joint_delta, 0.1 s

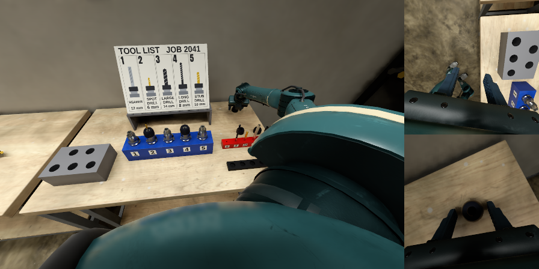R joints 56 64 -70 46 -109 45 33, 514 -689 821, 36 -35 -87, -70 -72 0, 61. L joints 93 49 -79 92 -88 103 -97, 493 266 1052, 0 0 -100, 64 -77 0, 50. Torso joints 401. Base. Head -40 46. Camera 91 -52 1331, 53 -45 -72, -64 -76 0

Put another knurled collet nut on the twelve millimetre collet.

R501498501494503499494491 B500500500 E500500
